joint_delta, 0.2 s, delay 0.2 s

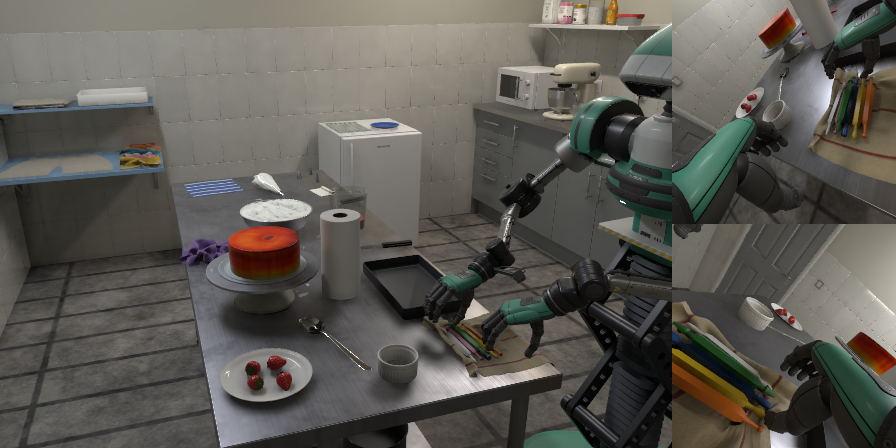R joints 31 34 -59 96 -13 -46 68, 550 -91 870, 40 5 -91, 91 12 41, 59, tips 15 10 125, 21 84 125, 4 84 125, -13 84 122, -27 87 109. L joints 37 44 -40 92 65 -52 -16, 551 170 944, 11 -10 -99, -73 67 -14, 60, tips 15 -10 124, 21 -84 125, 4 -85 125, -13 -85 121, -28 -87 109. Torso joints 354. Base. Camera 1228 1047 1594, -31 -89 -34, -94 33 -1

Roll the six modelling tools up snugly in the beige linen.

R495510504503500508503504t501496499i500500500m500501500r500501500 L500500500500500500500499t500500500i500500500m500500500r500500500l500501500 B500500500
